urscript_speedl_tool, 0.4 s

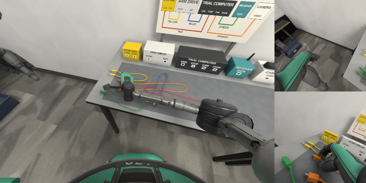R -99 513 453, -28 87 41, 8 -40 91, 12, tips 16 44 122, 21 74 126, 4 68 125, -10 40 67, -21 39 61. L -404 286 301, 33 95 4, 70 -21 -69, 96, tips 15 12 123, 21 -106 124, 4 -106 125, -13 -107 122, -28 -104 102. Base. Head 0 49. Camera 525, 0 81 59, 100 0 0

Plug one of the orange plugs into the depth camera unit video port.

speedl(in_tool([0.000, 0.000, 0.000, 0.00, 0.00, 0.00]), a=5) # right
rq_move(255) # right
set_thumb([0.024, 0.075, -0.027]) # right
set_index([0.003, -0.025, 0.001]) # right
set_middle([0.002, -0.031, -0.005]) # right
set_ring([0.000, 0.000, 0.000]) # right
set_little([0.000, 0.000, 0.000]) # right
speedl(in_tool([0.000, 0.000, 0.000, 0.00, 0.00, 0.00]), a=5) # left
rq_move(0) # left
set_thumb([0.000, 0.000, 0.000]) # left
set_index([0.000, 0.000, 0.000]) # left
set_middle([0.000, 0.000, 0.000]) # left
set_ring([0.000, 0.000, 0.000]) # left
set_little([0.000, 0.000, 0.000]) # left
set_base([0.000, 0.000, 0.000])
set_head([0.00, 0.00])
